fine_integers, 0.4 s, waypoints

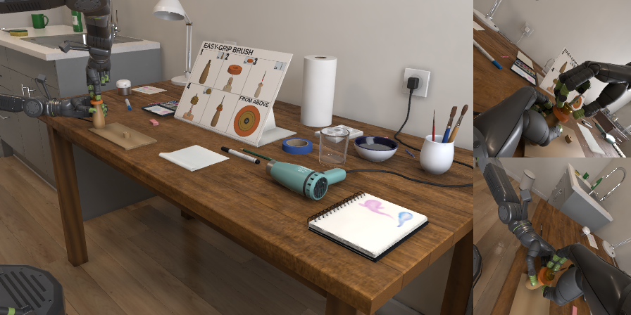R 467 -49 121, -1 -2 -100, 29 96 -3, 34, tips 15 22 124, 24 71 125, 6 72 125, -10 40 66, -21 39 60. L 471 -49 74, 17 -98 -9, -98 -17 -6, 19, tips 16 -26 124, 21 -59 125, 5 -62 125, -12 -64 121, -27 -61 109. Base. Camera -193 -1395 476, 64 67 -37, 72 -69 0
46725,-4948,12058,-4631,-31027,400,3430,1476,2199,12428,2351,7085,12503,645,7173,12543,-987,3995,6595,-2142,3898,5972,47060,-4938,7432,13792,-12336,13271,1904,1584,-2620,12425,2066,-5881,12532,523,-6166,12463,-1239,-6373,12098,-2715,-6053,10887,0,0,0

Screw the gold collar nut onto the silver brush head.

46769,-4884,12054,604,-31281,435,3470,1509,2247,12424,2350,7147,12501,644,7167,12546,-990,3997,6611,-2087,3901,5914,47031,-4941,7315,13815,-12279,13236,423,1506,-5330,11522,2041,-4323,11873,485,-5294,12097,-1188,-5971,12003,-2674,-5982,10875,-2,-3,1
